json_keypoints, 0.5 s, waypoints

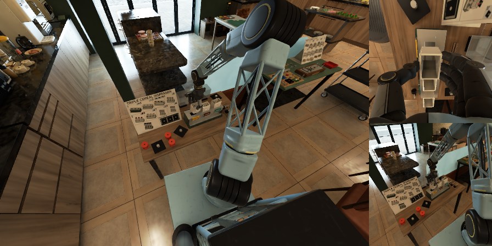R 674 -121 216, 4 0 -100, 99 11 4, 44, tips 0 -35 175, 30 31 178, 0 32 178, -30 33 178. Base. Camera 11 181 937, 57 -18 -80, -30 -96 0
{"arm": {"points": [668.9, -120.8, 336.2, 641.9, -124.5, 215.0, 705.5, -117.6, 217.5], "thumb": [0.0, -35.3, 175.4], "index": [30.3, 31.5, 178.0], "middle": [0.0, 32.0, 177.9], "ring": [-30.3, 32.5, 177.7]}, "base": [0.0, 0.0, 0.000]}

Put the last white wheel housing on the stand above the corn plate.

{"arm": {"points": [667.2, -104.4, 322.5, 648.9, -106.6, 201.5, 697.7, -101.3, 203.9], "thumb": [0.0, -11.4, 167.7], "index": [30.3, 18.2, 174.2], "middle": [0.0, 19.8, 175.0], "ring": [-30.3, 20.3, 174.8]}}
